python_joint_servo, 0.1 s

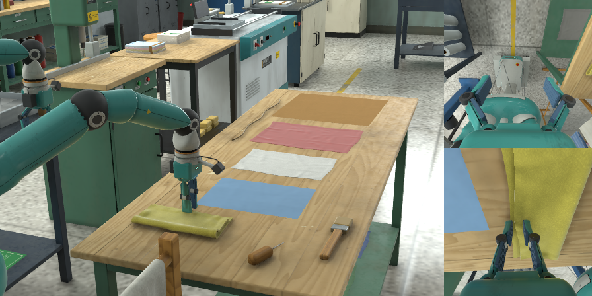R joints 31 44 62 -19 65 69, 526 -519 31, 0 0 -100, -100 5 0, 20. L joints -37 50 59 -16 83 40, 510 -75 193, 0 0 -100, 0 -100 0, 96. Torso joints 474. Camera -875 -1189 730, 87 36 -33, 37 -93 -3
right.servo_j([0.539, 0.762, 1.075, -0.329, 1.137, 1.199])
right.gripper.move(0.020)
left.servo_j([-0.641, 0.878, 1.031, -0.280, 1.453, 0.704])
left.gripper.move(0.096)
torso.move(0.474)

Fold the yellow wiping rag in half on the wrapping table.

right.servo_j([0.544, 0.768, 1.093, -0.332, 1.114, 1.201])
right.gripper.move(0.022)
left.servo_j([-0.642, 0.876, 1.034, -0.280, 1.452, 0.705])
